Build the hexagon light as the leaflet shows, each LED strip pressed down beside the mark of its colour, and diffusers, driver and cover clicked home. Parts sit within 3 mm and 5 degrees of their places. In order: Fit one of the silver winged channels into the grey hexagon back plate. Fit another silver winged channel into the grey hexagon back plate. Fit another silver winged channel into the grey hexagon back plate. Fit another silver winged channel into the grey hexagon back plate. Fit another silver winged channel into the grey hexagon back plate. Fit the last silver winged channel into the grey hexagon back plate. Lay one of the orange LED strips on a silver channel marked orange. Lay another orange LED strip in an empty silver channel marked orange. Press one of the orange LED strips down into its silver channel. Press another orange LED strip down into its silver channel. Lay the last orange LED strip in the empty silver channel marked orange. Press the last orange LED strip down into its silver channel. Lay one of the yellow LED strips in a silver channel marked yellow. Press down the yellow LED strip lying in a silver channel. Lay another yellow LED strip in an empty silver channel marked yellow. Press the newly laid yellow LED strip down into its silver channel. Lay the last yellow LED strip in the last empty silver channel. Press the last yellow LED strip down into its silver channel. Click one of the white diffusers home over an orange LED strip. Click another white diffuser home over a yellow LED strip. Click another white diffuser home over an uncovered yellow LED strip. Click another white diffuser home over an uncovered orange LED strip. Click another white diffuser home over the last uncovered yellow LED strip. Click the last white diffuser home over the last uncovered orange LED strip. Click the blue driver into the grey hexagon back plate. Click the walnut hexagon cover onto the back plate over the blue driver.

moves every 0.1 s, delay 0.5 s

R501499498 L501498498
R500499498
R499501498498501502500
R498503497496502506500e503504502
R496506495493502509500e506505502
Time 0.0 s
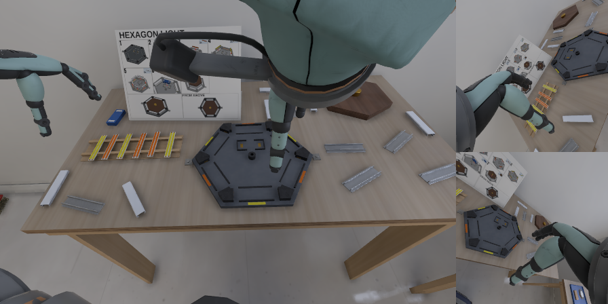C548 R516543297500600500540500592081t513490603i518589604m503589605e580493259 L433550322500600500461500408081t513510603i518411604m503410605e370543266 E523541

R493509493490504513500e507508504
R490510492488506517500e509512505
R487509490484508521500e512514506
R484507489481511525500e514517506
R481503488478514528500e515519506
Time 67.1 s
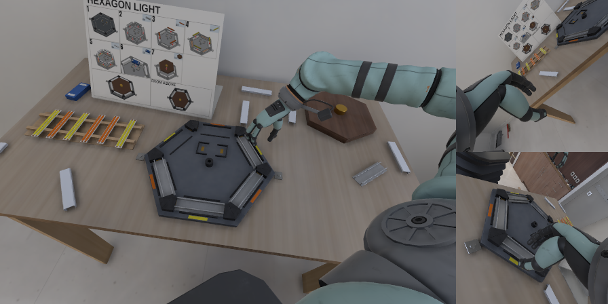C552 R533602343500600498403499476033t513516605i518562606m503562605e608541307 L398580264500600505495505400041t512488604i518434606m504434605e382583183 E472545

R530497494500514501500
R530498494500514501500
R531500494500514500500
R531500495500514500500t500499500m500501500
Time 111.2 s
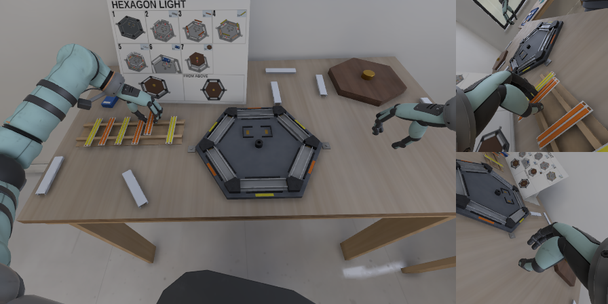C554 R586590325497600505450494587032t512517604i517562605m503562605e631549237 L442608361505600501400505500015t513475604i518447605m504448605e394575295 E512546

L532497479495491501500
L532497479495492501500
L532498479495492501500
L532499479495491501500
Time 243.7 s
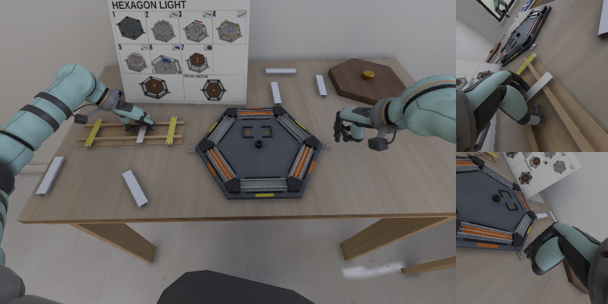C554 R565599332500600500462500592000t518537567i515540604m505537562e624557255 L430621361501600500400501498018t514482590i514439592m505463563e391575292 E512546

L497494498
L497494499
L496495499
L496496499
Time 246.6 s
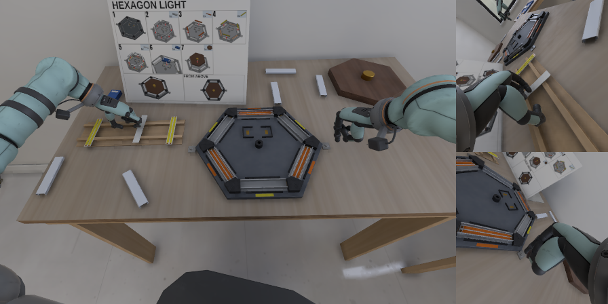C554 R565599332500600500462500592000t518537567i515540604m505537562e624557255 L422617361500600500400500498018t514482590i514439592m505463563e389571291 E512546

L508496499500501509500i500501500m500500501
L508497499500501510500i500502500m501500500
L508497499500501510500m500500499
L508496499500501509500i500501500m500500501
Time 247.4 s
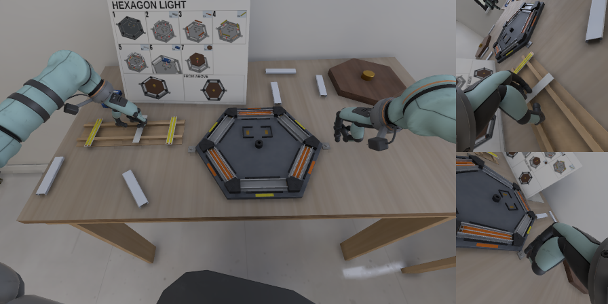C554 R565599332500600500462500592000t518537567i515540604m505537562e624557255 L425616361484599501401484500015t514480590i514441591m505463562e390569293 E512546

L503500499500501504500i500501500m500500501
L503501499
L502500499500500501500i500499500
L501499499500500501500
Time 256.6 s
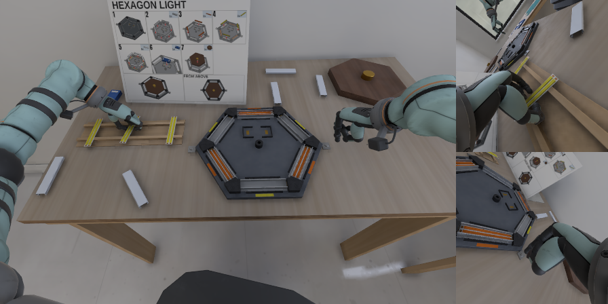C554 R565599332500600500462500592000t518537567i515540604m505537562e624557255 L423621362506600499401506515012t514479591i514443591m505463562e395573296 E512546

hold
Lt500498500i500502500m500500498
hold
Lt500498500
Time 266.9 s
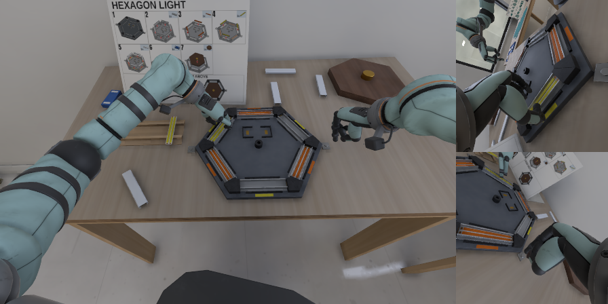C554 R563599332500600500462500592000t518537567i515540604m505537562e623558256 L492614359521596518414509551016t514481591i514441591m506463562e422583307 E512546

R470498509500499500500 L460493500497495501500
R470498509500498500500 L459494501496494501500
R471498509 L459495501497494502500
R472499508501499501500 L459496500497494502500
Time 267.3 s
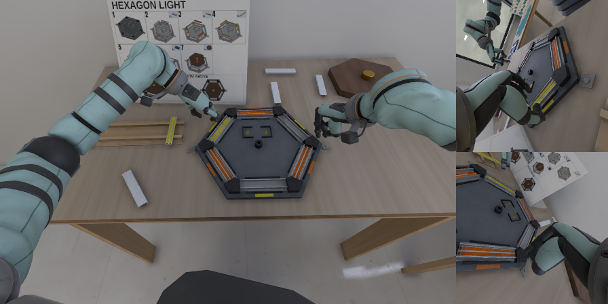C554 R553599336500600500460500592000t518537567i515540604m505537562e617559263 L481606358518597517411509545016t514481591i514441591m506463562e414579306 E512546

R472498509501499501500 L460498499497494501500
R472497509501499500500 L461498499497494501500
R472498509500498500500 L460499499497494502500
R472500509 L460500499497494502500
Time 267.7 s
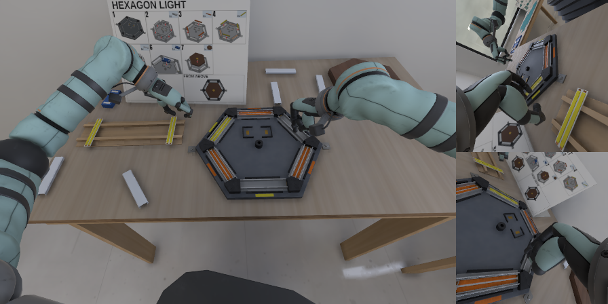C554 R540599341501600500458500591000t518537567i515540604m505537562e609561273 L463604359515598514407509536016t514481591i514441591m506463563e403575301 E512546

R471500509501499501500 L460501499497494502500
R471501509501499501500 L461502499497494502500
R470501509501499500500 L461502499497494501500
R470502508501498500500 L461503499497494501500
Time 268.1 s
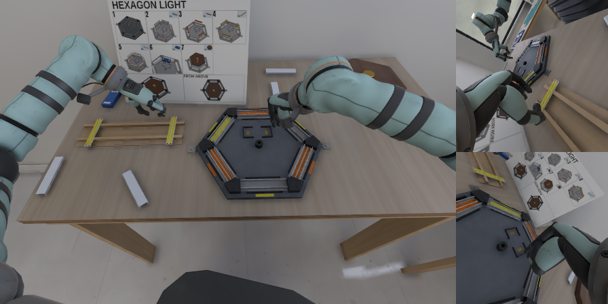C554 R527599345500600500456500590000t518537567i515540604m505537562e599562281 L445603359513599511404509526016t514481591i514441591m506463563e394571296 E512546

R471505508 L461505499497494502500
R472507509501499500500 L462507498497494502500
R475508508501499500500 L464508498497494502500
R478509506 L468508499498495502500
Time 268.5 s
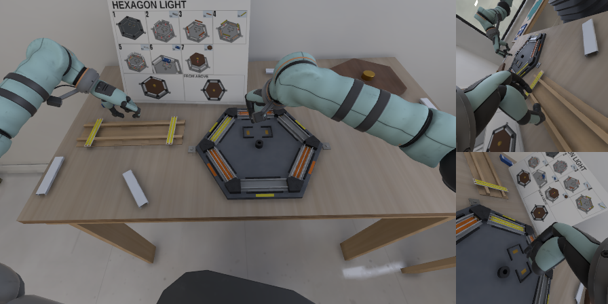C554 R513600350500600500454500589000t518537567i515540604m505537562e587562287 L426605359510599507402509517016t514481591i514441591m506463563e388568292 E512546

R483511505501499501500 L474509500498496502500
R488511503 L480510500499497502500
R493510502 L487510499499498501500
R497508501 L492509499
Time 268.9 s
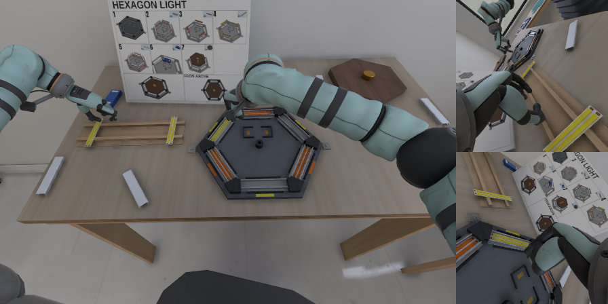C554 R500603355500600500452500588000t518537567i515540604m505537562e574563291 L408608359508600503401508507016t514481591i514441591m506463563e386566290 E512546

R499506499 L496506499
R501503499 L500504498
R501501499 L501502498
R501500498 L501500498500499501500
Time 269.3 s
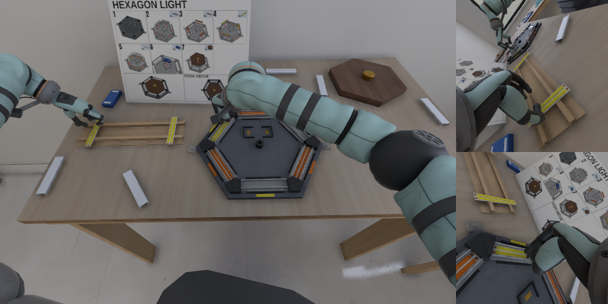C554 R493608357500600500451500587000t518537567i515540604m505537562e565565292 L397613360507600501400507501016t514481591i514441591m506463563e388566292 E512546

hold
hold
hold
hold
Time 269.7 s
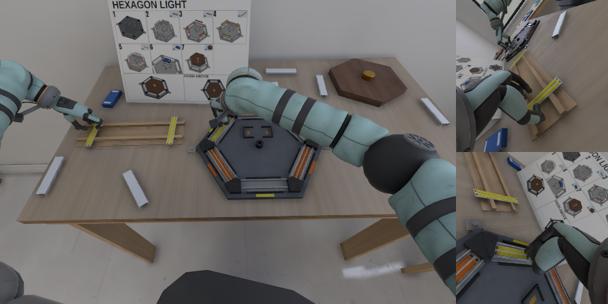C554 R492611358500600501451499587000t518537567i515540604m505537562e563566291 L395617360507600500400507501016t514481591i514441591m506463563e390567294 E512546

hold
L503497498
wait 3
R502499499
R503500499
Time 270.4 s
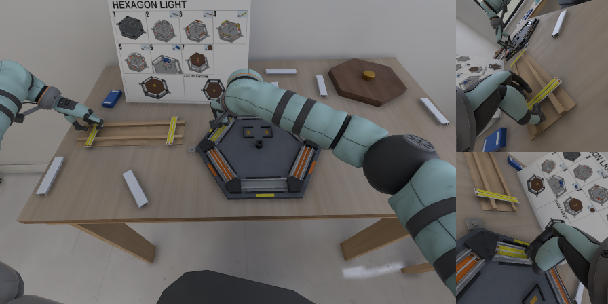C554 R492611358500600501451499587000t518537567i515540604m505537562e563567291 L395617360506600500400506500016t514481591i514441591m506463563e390567294 E512546

R503501499
R502502498
R501502498
R500501498
R500500499
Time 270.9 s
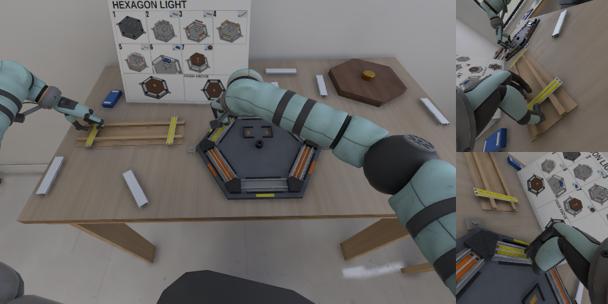C554 R493612358500600501451499587000t518537567i515540604m505537562e563567291 L395617360506600500400506500016t514481591i514441591m506463563e390567293 E512546

R501500499
R501500498
R501500498i499503501
R501501499
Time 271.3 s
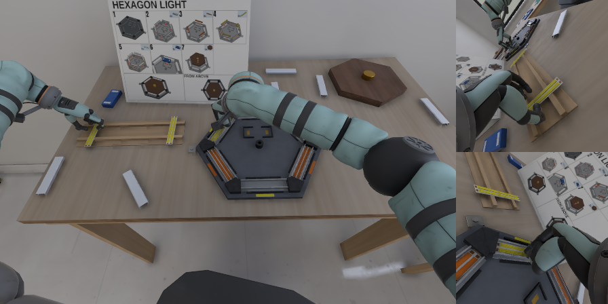C554 R493613358499600501451499587000t518537567i515540604m505537562e563568291 L395617360506600500400506500016t514481591i514441591m506463563e390567293 E512546

R501501499
R502501499
hold
Ri500502501
hold
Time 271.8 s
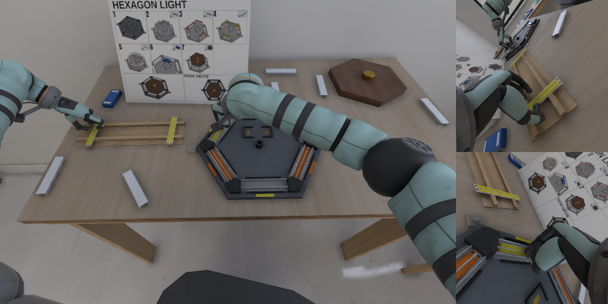C554 R493614358499600501451499587000t518537567i514541604m505537562e563568291 L395617360506600500400506500016t514481591i514441591m506463563e390567294 E512546

Ri500501500
Ri500499499 L501499499
Ri500498499 L502500499
Ri499502501 L502501498
Ri500499500 L502502498501501500500
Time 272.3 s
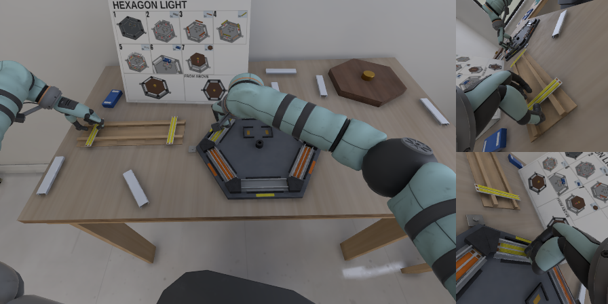C554 R493614358499600501451499587000t518537567i515540605m505537562e563568291 L395617360506600500400506500016t514481591i514441591m506463563e390567294 E512546

Ri500501500 L502503498
Ri500500499 L502503498500500500500
L501502499
Ri499503501 L501500499
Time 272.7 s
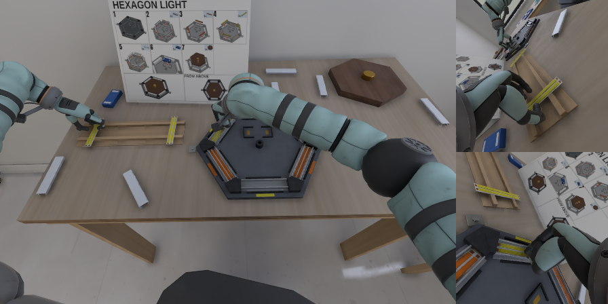C554 R493614358499600501451499587000t518537567i515539604m505537562e563568291 L396618360506600500400506500016t514481591i514441591m506463563e390567294 E512546

Ri500499500 L502499498
Ri500498499 L501499498
Ri499500500
Ri500499500
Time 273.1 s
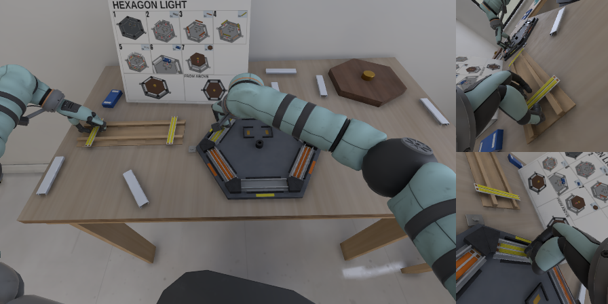C554 R493614358499600501451499587000t518537567i515540604m505537562e563568291 L396620360506600500400506501016t514481591i514441591m506463563e391568294 E512546

Ri501496499
Ri500497499
Ri501496498 Lt500497500i500502500
Ri501495498 Lt500495500i500505500
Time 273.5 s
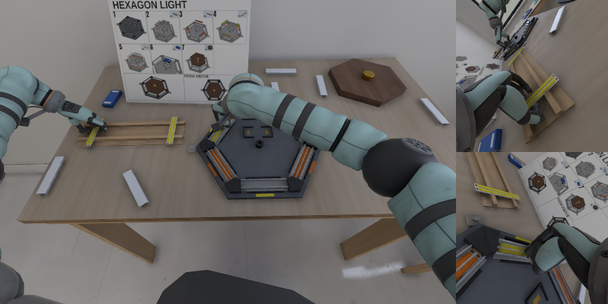C554 R493614358499600501451499587000t518537567i515539604m505537562e563568291 L396620360506600500400506501016t514481591i514441591m506463563e391569294 E512546

Ri501495498
Li500505500
Lt500498500i500505500
Li500505500
Ri500499499 Lt500501500i500501500
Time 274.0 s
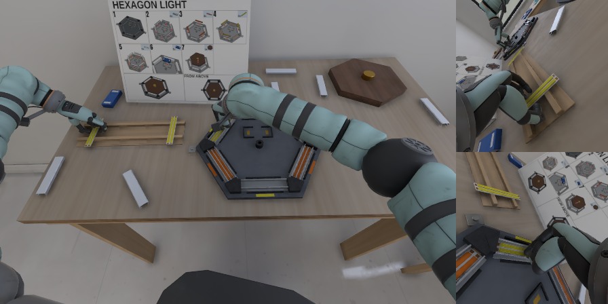C554 R493614358499600501451499587000t518537567i515537603m505537562e563568291 L396620360506600500400506501016t514480591i514441591m506463563e391569294 E512546

Lt500501499i500501499m500500499
Ri499500500 Li500500499m500500498
Lt500498499i500502499m500500497
hold
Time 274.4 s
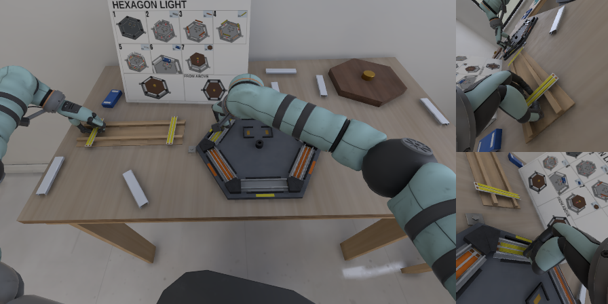C554 R493614358500600501451499587000t518537567i516533602m505537562e563568291 L396620360506600500400506501008t514476591i515447592m506463563e391569294 E512546

Ri500501500
hold
hold
Lm500500499
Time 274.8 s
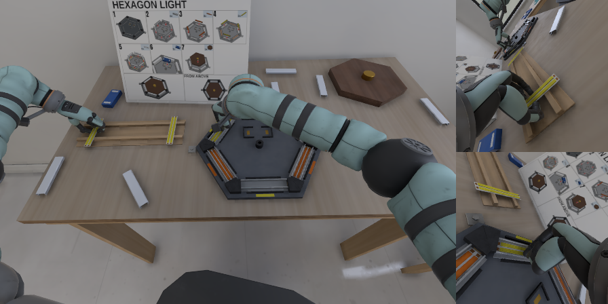C554 R493615358500600501451499587000t518537567i516533601m505537562e563568291 L396620360506600500400506501009t514477590i515448591m506463562e391569294 E512546

hold
hold
R501496498 L501495497
R501493498 L502490498
R502488498i499503502 L509486499500499500500
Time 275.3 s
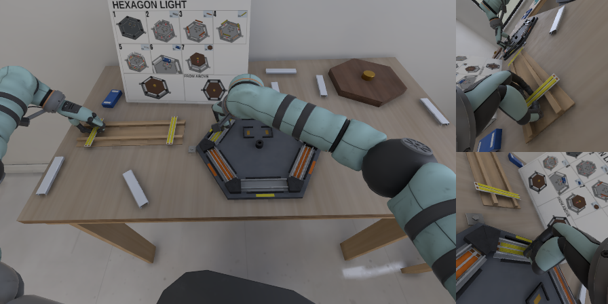C554 R493615358500600501451499587000t518537567i516534601m505537562e563568291 L396620360506600500400506501008t514476590i515448592m506463559e391569294 E512546

R504482498i499505503 L517483499501498500500
R509478496 L527482498501497500500
R515476494500501500500i499503501 L536482497501497500500
R520477493500502500500 L542485497502496500500
R524479492500502500500 L545489498502495499500
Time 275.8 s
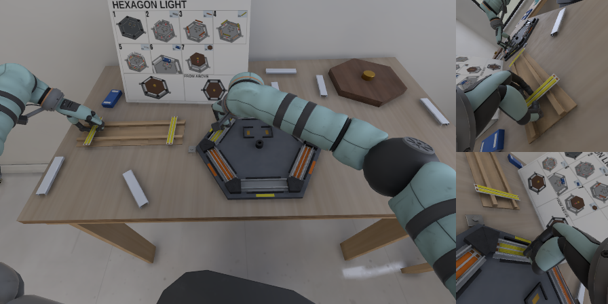C554 R493613358500600501451499587000t518537567i516534602m505537562e563568291 L396618360506600500400506501007t514476590i515448592m506463559e390568294 E512546

R526483491499502500500 L545492498502495499500
R527487491499502500500 L545494499502496500500
R529490491499503500500 L545495499502496500500
R530491491500503500500 L545495499502495499500
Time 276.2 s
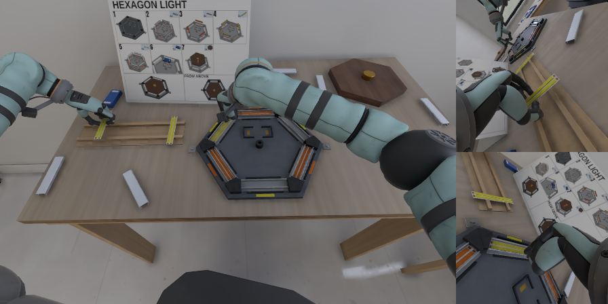C554 R498604356500600501452499588000t518537567i515539604m505537562e568564291 L409611360505600502400505496007t514476590i515448592m506463559e386567289 E512546

R531493491500502500500 L545496499502495499500
R531495491499502500500 L545497499502495500500
R531496490499503500500 L545498499502495500500
R531497490500503499500 L545498498502496500500
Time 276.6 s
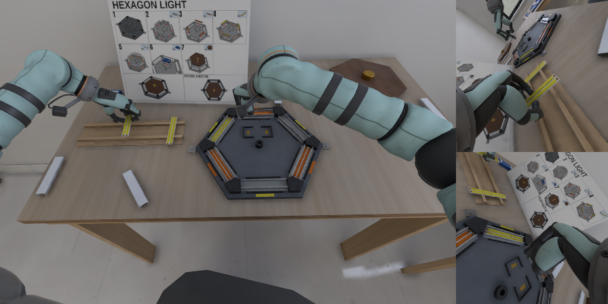C554 R509597353499600501455499589000t518537567i515539604m505537562e580562290 L429609360504600505401504489007t514476590i515448592m506463559e385569287 E512546

R531497491500502499500 L545499498502496500500
R531497491499502500500 L545499499502495500500
R531498491499502500500 L545500499502495500500
R530498491 L545501498502496500500
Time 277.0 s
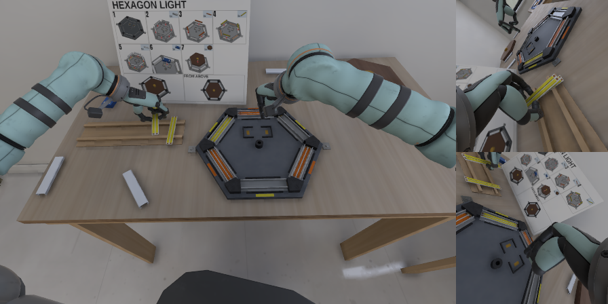C554 R523595349499600501459499591000t518537567i515539604m505537562e591561285 L449608360503600508402505481007t514476590i515448592m506463559e388572290 E512546

R530498492500501500500 L545500498502496500500
R531499492500502500500 L544499499502495500500
R530499492 L543499499503495500500
R530499492499501500500 L543500499503496500500
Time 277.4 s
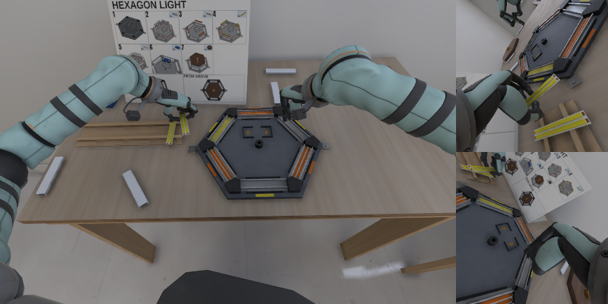C554 R536594345500600501462499593000t518537567i515539604m505537562e602560279 L469608360502599511403505475007t514476590i515448592m506463559e396574296 E512546

R531499492 L543500499502496500500
R531498492500501500500 L543500499502495500500
R531499492 L544500499502495500500
R531500492 L544500498502495500500
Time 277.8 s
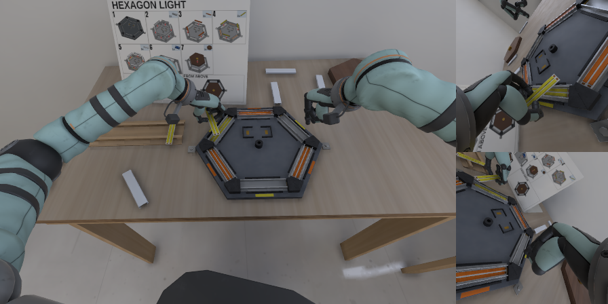C554 R550594342500600501465499593000t518537567i515539604m505537562e611559271 L488609360500599513405505468007t514476590i515448592m506463559e407577303 E512546

R531501491 L545500498502495500500
R530500491500501499500 L545500499502496500500
R529500492 L542500500502496500500
R526499493 L536501500502496500500
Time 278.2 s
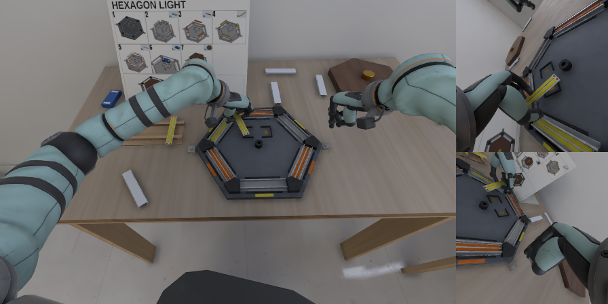C554 R564594339499600501466499594000t518537567i515539604m505537562e619558262 L508610360499599516408505461007t514476590i515448592m506463559e421579309 E512546

R522499493 L531502499502496500500
R518499494 L526502499502497500500
R514498496 L519502500502498500500
R511498497 L514502499501498500500
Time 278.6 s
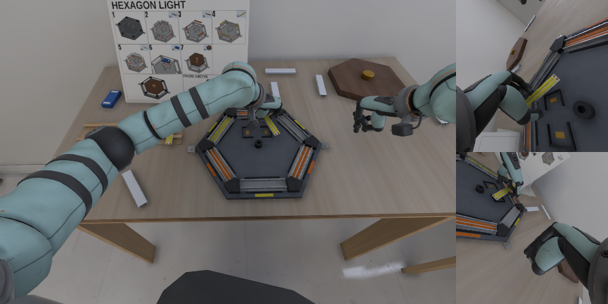C554 R577595335500600501466499594000t518537567i515539604m505537562e625556252 L528611360497598518411506455007t514476590i515448592m506463559e439579312 E512546

R507499498 L509501499
R504499498 L504501499
R502499498 L502500498
R500498499500500500500
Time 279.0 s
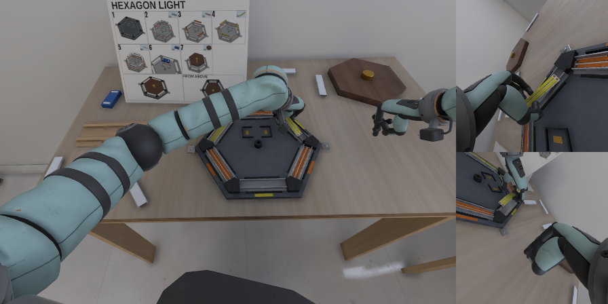C554 R587595333500600501466499594000t518537567i515539604m505537562e628554246 L542612360496598520413506451007t514476590i515448592m506463559e454578312 E512546

L499499499501499500500
R499498499
hold
hold
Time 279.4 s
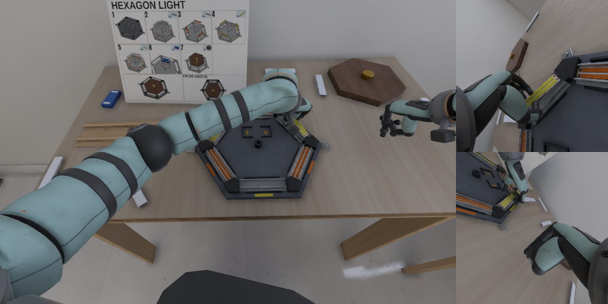C554 R591596332500600501466500594000t518537567i515539604m505537562e628554243 L546613360495598520414506450007t514476590i515448592m506463559e459577311 E512546

hold
hold
R498498499 L498498499
R497498499 L496498499
L496499500
